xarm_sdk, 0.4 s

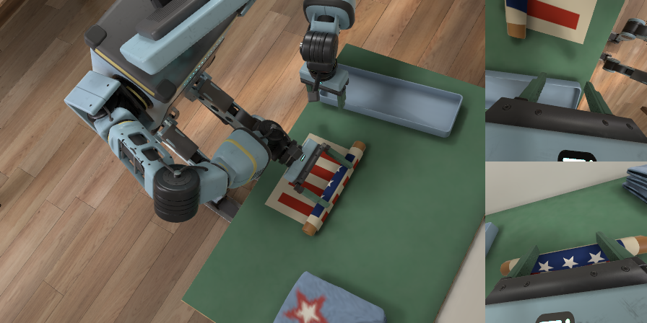R 606 -73 46, 91 3 -41, 4 -100 0, 110. L 473 109 92, -1 -1 -100, -100 -6 1, 73. Base. Camera 939 -488 1206, -43 26 -86, 79 57 -23
right.set_servo_cartesian([605.6, -72.9, 46.1, -179.7, -65.8, 1.9])
right.set_gripper_position(849)
left.set_servo_cartesian([472.8, 109.3, 92.4, 179.7, -0.3, -86.4])
left.set_gripper_position(566)
base.move(0.0, 0.0, 0.0)

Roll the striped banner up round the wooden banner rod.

right.set_servo_cartesian([654.6, -71.2, 28.7, -179.8, -65.8, 1.9])
right.set_gripper_position(850)
left.set_servo_cartesian([473.0, 109.4, 92.8, 179.7, -0.2, -86.4])
base.move(0.1, 0.0, 0.0)
